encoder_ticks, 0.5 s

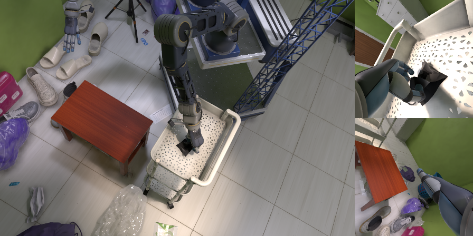R joints 34 90 61 62 -28 42 -74, 830 -98 633, 2 10 -99, 36 93 10, 27, tips 47 87 62, 22 122 80, 4 131 84, -15 119 85. L joints 21 63 -36 119 11 -13 58, 430 544 632, 0 0 -100, 23 -97 0, 19, tips 13 -18 91, 14 -61 92, 6 -37 62, -8 -34 56. Torso joints 417. Camera 794 878 1842, -25 -35 -90, -95 28 16
2434,3073,2741,2750,1724,2524,1206,27,47,87,62,22,122,80,4,131,84,-15,119,85,2289,2770,1641,3403,2171,1901,2707,19,13,-18,91,14,-61,92,6,-37,62,-8,-34,56,417

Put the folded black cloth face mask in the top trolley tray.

2434,3073,2741,2750,1724,2524,1206,26,47,87,62,22,122,80,4,130,85,-15,121,82,2275,2771,1640,3412,2180,1898,2710,9,14,-23,91,15,-52,92,6,-37,62,-8,-34,55,417
